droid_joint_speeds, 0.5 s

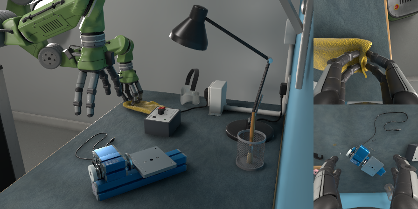R joints -2 32 66 12 125 142 37, 631 -174 242, 0 0 -100, 0 100 0, 126, tips 18 -74 147, 18 74 147, -18 74 147, -18 -74 147. L joints 26 -21 57 67 45 -120 0, 446 349 17, 11 -3 -99, -95 27 -12, 11, tips 19 6 147, 18 -22 147, -18 -21 147, -18 7 147. Torso joints 724. Camera 1092 -853 555, -37 85 -38, 92 39 -4

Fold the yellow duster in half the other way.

[0.00, 0.00, 0.00, 0.00, 0.00, 0.00, 0.00, 0.00, 0.000, 0.000, 0.000, 0.000, 0.000, 0.000, 0.000, 0.000, 0.000, 0.000, 0.000, 0.000, 0.00, -0.01, 0.01, 0.01, 0.00, 0.00, 0.00, 1.00, 0.000, -0.052, -0.034, 0.000, 0.074, -0.042, 0.000, 0.075, -0.043, 0.000, -0.071, -0.053, 0.000]
